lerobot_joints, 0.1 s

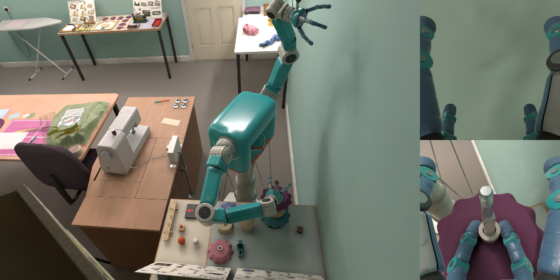R joints 22 72 -25 120 126 -65 69, 324 -213 1049, -14 84 -52, 75 -25 -61, 82, tips 0 -73 123, 72 0 123, 0 22 127, -22 0 127. L joints 157 34 -38 44 -127 103 -32, 308 108 1800, 98 -14 -13, -6 -89 46, 126, tips 0 73 123, 73 0 123, 0 -73 123, -73 0 123. Torso joints 515. Base. Camera 644 -1058 2326, -47 54 -70, 82 57 -11
{"right_j1.pos": 22.1, "right_j2.pos": 71.7, "right_j3.pos": -25.4, "right_j4.pos": 120.0, "right_j5.pos": 126.1, "right_j6.pos": -64.9, "right_j7.pos": 68.6, "right_grip.pos": 65, "right_thumb_x.pos": 0.0, "right_thumb_y.pos": -72.9, "right_thumb_z.pos": 122.9, "right_index_x.pos": 72.4, "right_index_y.pos": 0.0, "right_index_z.pos": 123.3, "right_middle_x.pos": 0.0, "right_middle_y.pos": 22.2, "right_middle_z.pos": 126.9, "right_ring_x.pos": -22.4, "right_ring_y.pos": 0.0, "right_ring_z.pos": 127.3, "left_j1.pos": 157.2, "left_j2.pos": 34.4, "left_j3.pos": -37.9, "left_j4.pos": 43.9, "left_j5.pos": -127.3, "left_j6.pos": 103.2, "left_j7.pos": -32.1, "left_grip.pos": 100, "left_thumb_x.pos": 0.0, "left_thumb_y.pos": 72.7, "left_thumb_z.pos": 123.1, "left_index_x.pos": 72.8, "left_index_y.pos": 0.0, "left_index_z.pos": 123.1, "left_middle_x.pos": 0.0, "left_middle_y.pos": -72.8, "left_middle_z.pos": 123.1, "left_ring_x.pos": -72.8, "left_ring_y.pos": 0.0, "left_ring_z.pos": 123.1, "t1.pos": 515.2, "forward.pos": 0.0, "left.pos": 0.0, "turn_left.pos": 0.0}

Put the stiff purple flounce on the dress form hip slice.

{"right_j1.pos": 19.8, "right_j2.pos": 69.0, "right_j3.pos": -28.1, "right_j4.pos": 117.6, "right_j5.pos": 122.7, "right_j6.pos": -64.2, "right_j7.pos": 64.9, "right_grip.pos": 62, "right_thumb_x.pos": 0.0, "right_thumb_y.pos": -72.8, "right_thumb_z.pos": 123.0, "right_index_x.pos": 72.3, "right_index_y.pos": 0.0, "right_index_z.pos": 123.3, "right_middle_x.pos": 0.0, "right_middle_y.pos": 19.1, "right_middle_z.pos": 126.4, "right_ring_x.pos": -19.5, "right_ring_y.pos": 0.0, "right_ring_z.pos": 126.5, "left_j1.pos": 157.2, "left_j2.pos": 34.4, "left_j3.pos": -37.9, "left_j4.pos": 43.9, "left_j5.pos": -127.3, "left_j6.pos": 103.2, "left_j7.pos": -32.1, "left_grip.pos": 100, "left_thumb_x.pos": 0.0, "left_thumb_y.pos": 72.7, "left_thumb_z.pos": 123.1, "left_index_x.pos": 72.8, "left_index_y.pos": 0.0, "left_index_z.pos": 123.1, "left_middle_x.pos": 0.0, "left_middle_y.pos": -72.8, "left_middle_z.pos": 123.1, "left_ring_x.pos": -72.8, "left_ring_y.pos": 0.0, "left_ring_z.pos": 123.1, "t1.pos": 515.2, "forward.pos": 0.0, "left.pos": 0.0, "turn_left.pos": 0.0}
